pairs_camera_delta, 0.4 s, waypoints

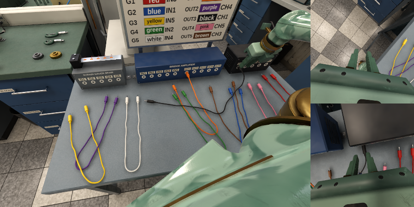R 418 -180 618, -6 31 95, 98 -15 11, 23. L -480 140 295, -19 35 92, 82 -46 35, 23. Base. Head -35 53. Camera 472, 0 -60 -80

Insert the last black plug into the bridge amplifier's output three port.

R: position x=-149 y=+29 z=-57 rotation rx=+0.0 ry=-14.2 rz=-18.6 | L: position x=+0 y=+0 z=+0 | base forward=+0 left=+0 turn_left=+0.0
